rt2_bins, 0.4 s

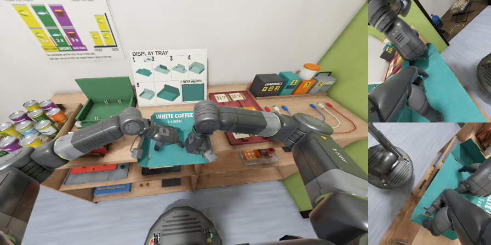R 345 -114 35, 6 -56 -82, 10 82 -56, 3, tips 15 22 123, 20 35 119, 6 45 63, -10 43 56, -22 42 50. L 394 27 14, 11 -1 -99, -3 100 -1, 71, tips 16 13 122, 16 -102 124, 7 -43 74, -10 -40 66, -21 -39 60. Base. Head -5 44. Camera 107 -8 495, 67 -6 -74, -9 -100 1

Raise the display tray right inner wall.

0 129 125 133 150 127 129 246 124 104 135 125 142 138 128 128 128 128 128 128 128 128 128 128 128 128 128 128 128 107 128 128 128 128 129 128 128 128 128 128 128 128 128 128 128 128 128 128 128 128
